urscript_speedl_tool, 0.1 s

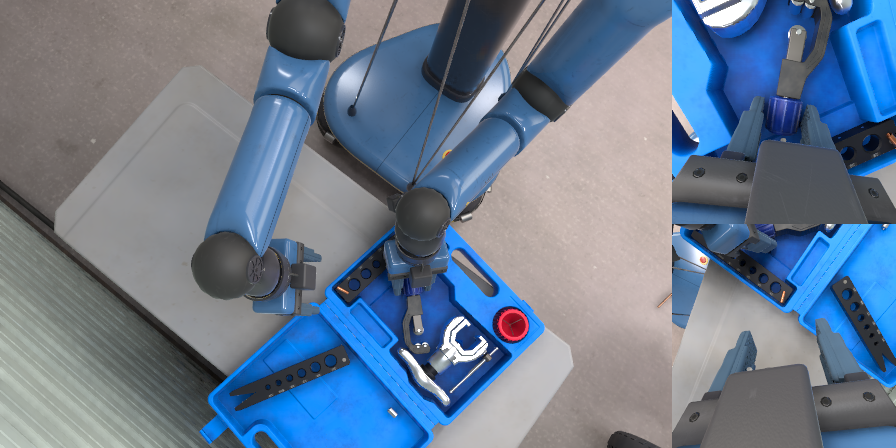R -40 834 50, 36 93 -3, -3 -2 -100, 66. L 132 987 59, 4 92 -38, -99 -1 -15, 42. Camera 1015, 0 99 16, 100 0 0

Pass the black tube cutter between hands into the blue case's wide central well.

speedl(in_tool([0.000, 0.000, 0.000, 0.00, 0.00, 0.00]), a=5) # right
rq_move(77) # right
speedl(in_tool([0.028, 0.001, -0.080, 0.05, -0.02, 0.01]), a=5) # left
rq_move(141) # left
